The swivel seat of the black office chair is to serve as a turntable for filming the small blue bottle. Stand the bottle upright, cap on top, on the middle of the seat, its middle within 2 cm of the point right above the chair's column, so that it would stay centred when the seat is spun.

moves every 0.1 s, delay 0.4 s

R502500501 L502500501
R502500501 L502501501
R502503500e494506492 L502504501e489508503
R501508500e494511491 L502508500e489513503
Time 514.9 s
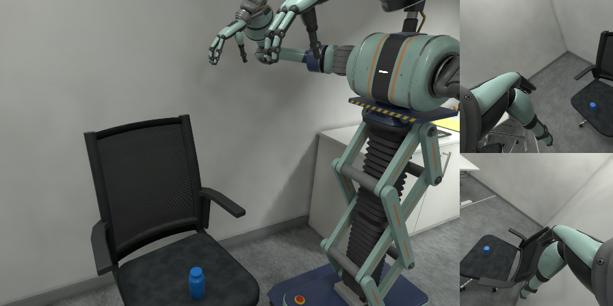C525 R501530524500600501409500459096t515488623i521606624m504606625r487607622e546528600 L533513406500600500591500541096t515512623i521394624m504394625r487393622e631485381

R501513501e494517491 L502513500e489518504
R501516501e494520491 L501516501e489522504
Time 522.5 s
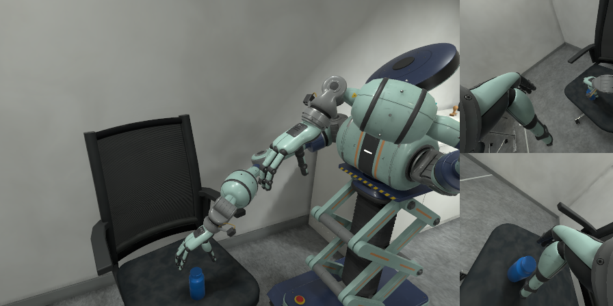C525 R473687444500600500405500470096t515488623i521606624m504606625r487607622e539629525 L534582406500600500591500541096t515512623i521394624m504394625r487393622e631554381

R502529502t500501500m500499500
R503527502t500501500i500499500m500499500
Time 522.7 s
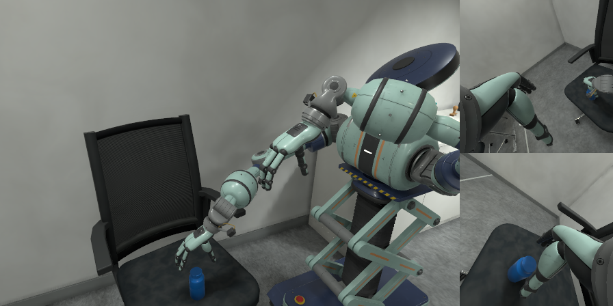C525 R473688444500600500405500470096t515489623i521604625m504605625r487605622e539629524 L534582406500600500591500541096t515512623i521394624m504394625r487393622e631554381

R503521502
R503515503m500499500
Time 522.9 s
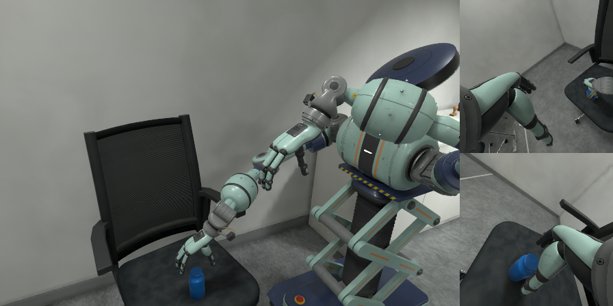C525 R472693444500600500405500470094t515492624i521601625m504602625r488602622e539631524 L534582406500600500591500541096t515512623i521394624m504394625r487393622e631554381

R504508502
R504502503
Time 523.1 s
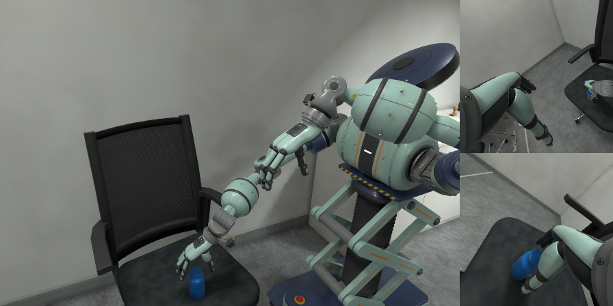C525 R472700444500600500405500470093t515493624i521601626m504602625r488601622e541633521 L534582406500600500591500541096t515512623i521394624m504394625r487393622e631554381

hold
hold
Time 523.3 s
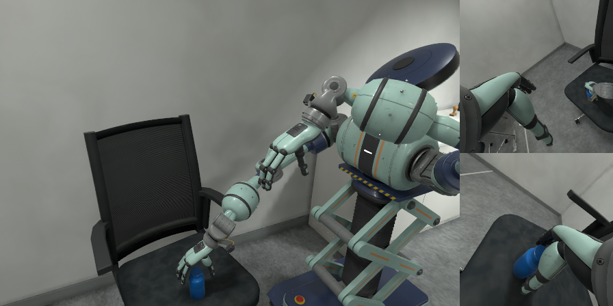C525 R472704444500600500405500470092t515493624i521600626m504601625r488601622e543635519 L534582406500600500591500541096t515512623i521394624m504394625r487393622e631554381

R503498502
hold
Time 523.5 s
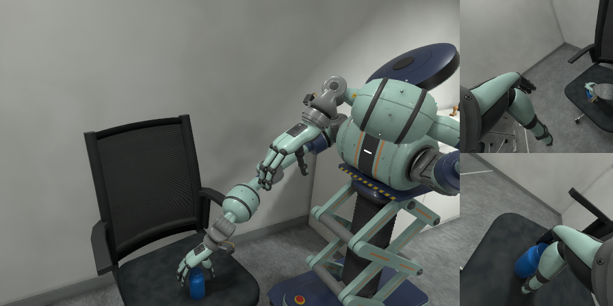C525 R472706444500600500405500470092t515493624i521600625m504601625r488601622e544636519 L534582406500600500591500541096t515512623i521394624m504394625r487393622e631554381

hold
Rt502511500i500496500m500490500r500491500
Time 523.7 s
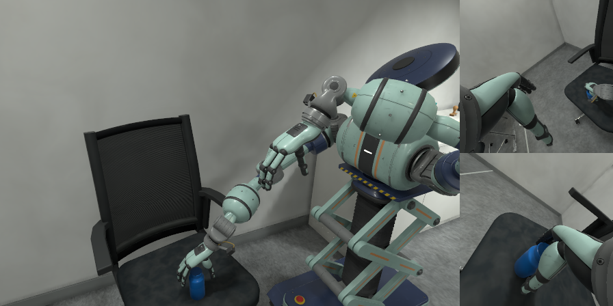C525 R472706444500600500405500470092t515493624i521600625m504601625r488601622e543636519 L534582406500600500591500541096t515512623i521394624m504394625r487393622e631554381

Rt503522501i500484502m500484500r499484502
Rt504534501i502484502m499489502r497484501
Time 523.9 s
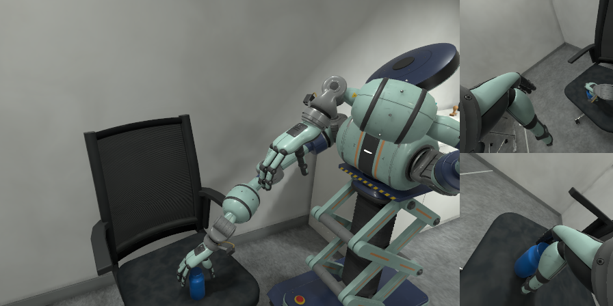C525 R472706444500600500405500470092t515493624i521600625m504601625r488601622e544636519 L534582406500600500591500541096t515512623i521394624m504394625r487393622e631554381

Rt502525501i503489502m498493503r497488502
Rt502522500i502490501m499493503r498489501
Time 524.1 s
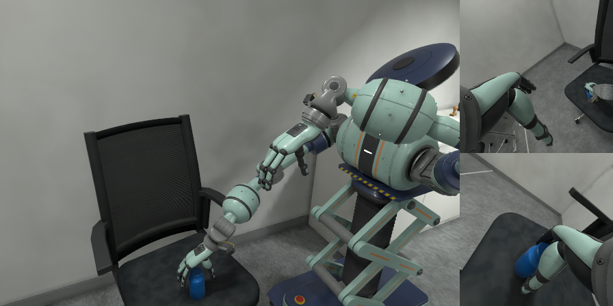C525 R472706444500600500405500470091t515494624i521600625m504600625r488601622e544636519 L534582406500600500591500541096t515512623i521394624m504394625r487393622e631554381

Rt502524497i501490501m500491502r500490501
Rt502530493i500488500m500490501r501489500
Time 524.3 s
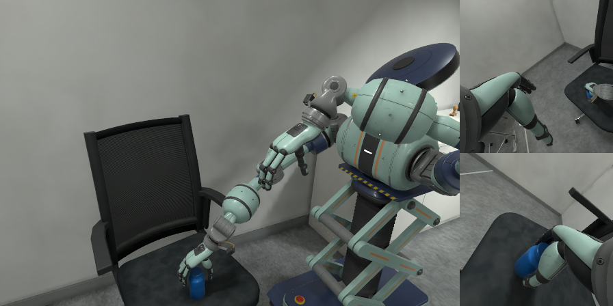C525 R472706444500600500405500470066t517509625i521590627m504589625r487590623e544636519 L534582406500600500591500541096t515512623i521394624m504394625r487393622e631554381

Rt500530492m500489500r502489500
Rt498531492i499487500m500488500r502489499
